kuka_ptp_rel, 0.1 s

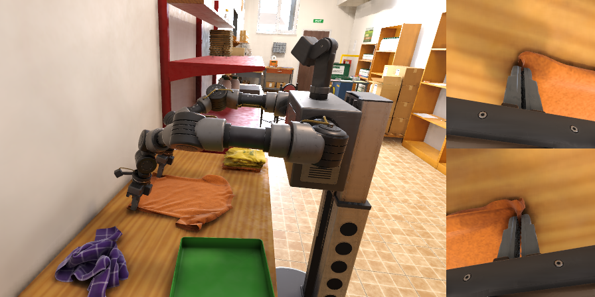R joints 95 6 -127 60 -52 8 -29, 699 -144 816, 28 0 -96, -1 -100 0, 5. L joints 94 5 -125 60 -53 6 -29, 699 137 816, 28 0 -96, 1 -100 0, 2. Torso joints 684. Base. Camera 270 978 1414, 10 -93 -36, -99 -12 4

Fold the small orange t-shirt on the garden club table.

R: PTP_REL {A1 0.50, A2 0.65, A3 0.37, A4 1.24, A5 0.26, A6 -0.47, A7 0.05}
R: GRIP(6.3)
L: PTP_REL {A1 0.28, A2 0.28, A3 0.32, A4 0.27, A5 -0.09, A6 0.33, A7 0.06}
L: GRIP(0.0)
